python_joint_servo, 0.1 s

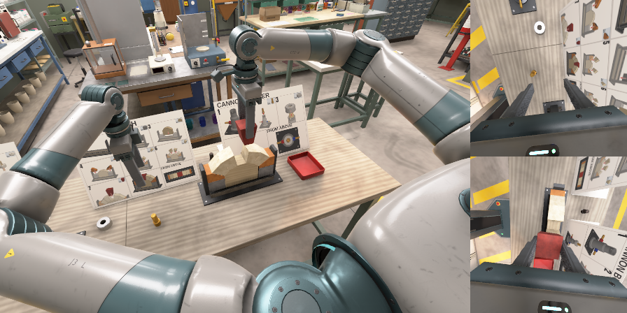R joints 104 8 -85 87 -76 98 -3, 574 57 282, -1 0 -100, 99 -11 -1, 56. L joints 91 58 -79 94 91 -101 -58, 616 418 198, 1 0 -100, 100 -8 1, 80. Torso joints 728. Base. Camera 51 313 693, 68 -28 -68, -41 -91 -4
right.servo_j([1.814, 0.142, -1.476, 1.524, -1.330, 1.709, -0.053])
right.gripper.move(0.056)
left.servo_j([1.582, 1.012, -1.379, 1.646, 1.588, -1.762, -1.013])
left.gripper.move(0.080)
torso.move(0.728)
base.move(0.000, 0.000, 0.000)

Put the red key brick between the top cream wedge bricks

right.servo_j([1.776, 0.097, -1.502, 1.460, -1.382, 1.676, -0.107])
right.gripper.move(0.046)
left.servo_j([1.582, 1.012, -1.379, 1.646, 1.589, -1.762, -1.012])
